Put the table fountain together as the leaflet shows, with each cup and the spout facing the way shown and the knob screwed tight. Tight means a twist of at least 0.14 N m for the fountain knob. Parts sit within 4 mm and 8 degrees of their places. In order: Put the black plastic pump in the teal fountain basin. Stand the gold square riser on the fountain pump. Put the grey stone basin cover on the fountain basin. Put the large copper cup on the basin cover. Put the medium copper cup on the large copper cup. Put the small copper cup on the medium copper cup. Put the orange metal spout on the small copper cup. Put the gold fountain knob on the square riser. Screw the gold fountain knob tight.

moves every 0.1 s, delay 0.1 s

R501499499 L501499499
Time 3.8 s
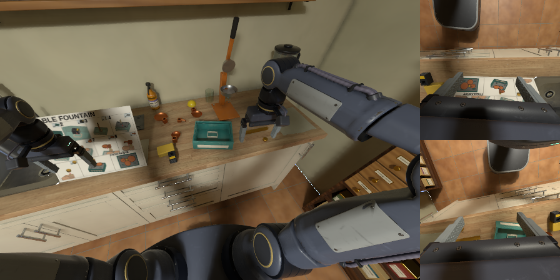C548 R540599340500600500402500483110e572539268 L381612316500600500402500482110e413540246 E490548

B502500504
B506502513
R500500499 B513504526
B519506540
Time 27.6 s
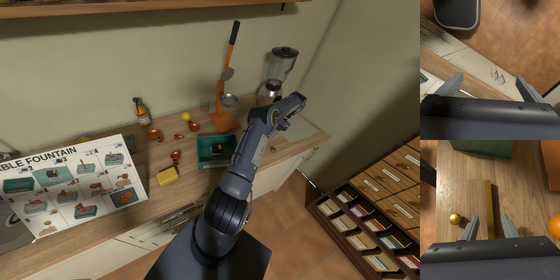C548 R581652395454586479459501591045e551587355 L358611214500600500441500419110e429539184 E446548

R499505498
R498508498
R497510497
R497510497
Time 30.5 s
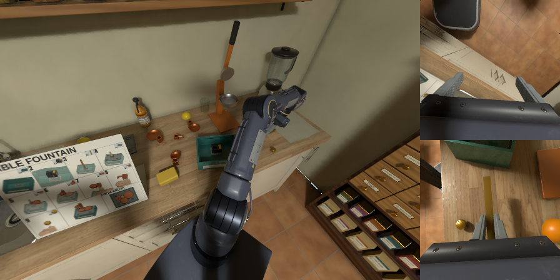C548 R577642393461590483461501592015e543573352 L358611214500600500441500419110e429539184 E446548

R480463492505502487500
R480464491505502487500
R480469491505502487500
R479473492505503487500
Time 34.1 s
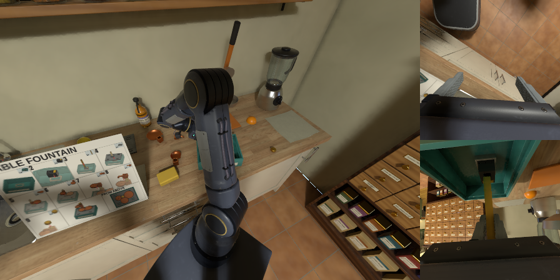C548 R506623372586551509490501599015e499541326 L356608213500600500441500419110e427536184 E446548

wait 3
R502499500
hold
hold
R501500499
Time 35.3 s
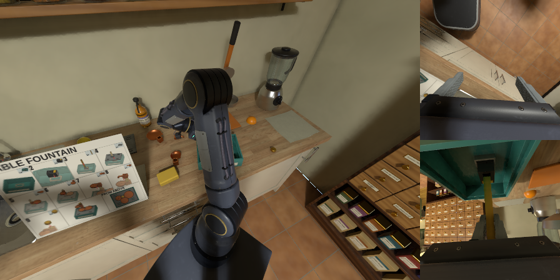C548 R506623372586550509490500599015e498541327 L356608213500600500441500419110e427536184 E446548

R500502499
R501502499
R501502500
R501503500
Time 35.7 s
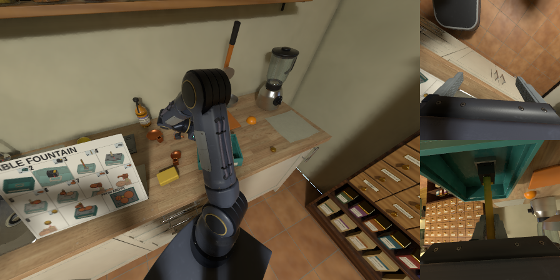C548 R506624372586550509490500599015e497542327 L356608213500600500441500419110e427536184 E446548

R501503499
hold
hold
hold
R501501499500500499500
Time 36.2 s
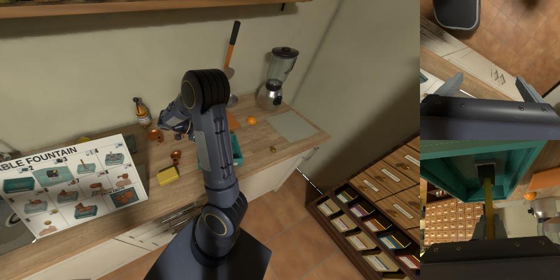C548 R506625372586550509490500599015e497542327 L356608213500600500441500419110e427536184 E446548

R501504499
R501506500
R501506500
R501505499
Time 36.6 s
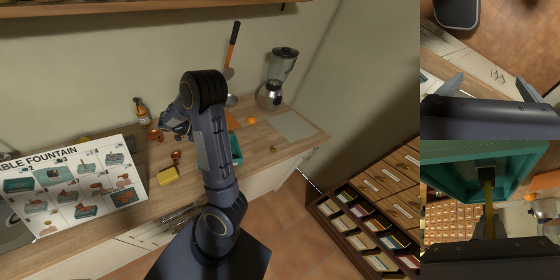C548 R506627372586549509490500599015e496543328 L356608213500600500441500419110e427536184 E446548

R502504499
R502503500
R501503500
hold
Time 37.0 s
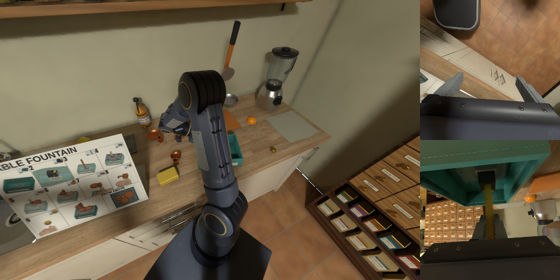C548 R506629372586550509490500599015e495543329 L356608213500600500441500419110e427536184 E446548

R501502500
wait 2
R502503500
R502504500
R502505500
R502506500
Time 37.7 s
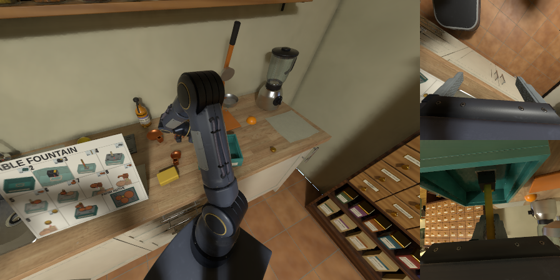C548 R506629372587549509490500599015e494544330 L356608213500600500441500419110e427536184 E446548

hold
hold
R502504500
R502503500
R502501500
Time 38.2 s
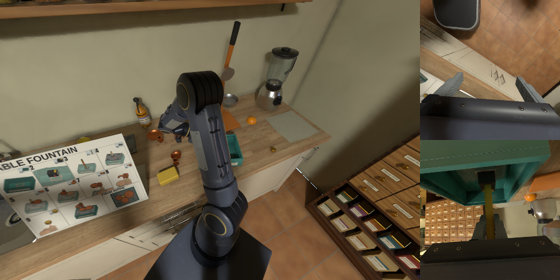C548 R505629373587548509490500599015e494544330 L356608214500600500441500419110e427536184 E446548

R502500500
R502499500
R501498499
R501498499
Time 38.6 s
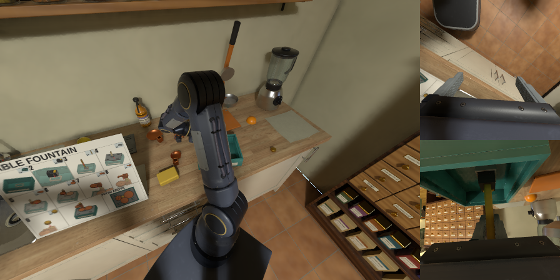C548 R506629372587549509490500599015e495544329 L356608213500600500441500419110e427536184 E446548

hold
hold
R501500500
R501502499
hold
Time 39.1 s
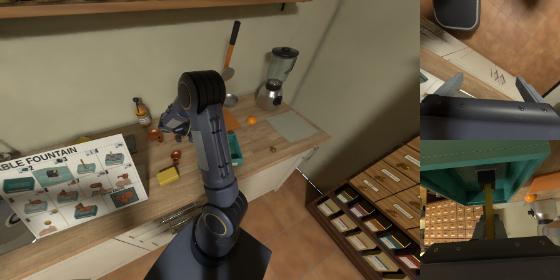C548 R506629372586549509490500599015e495544329 L356608213500600500441500419110e427536184 E446548

hold
hold
R502501500500500501540
R502501500500500501540
R501501500500500500540
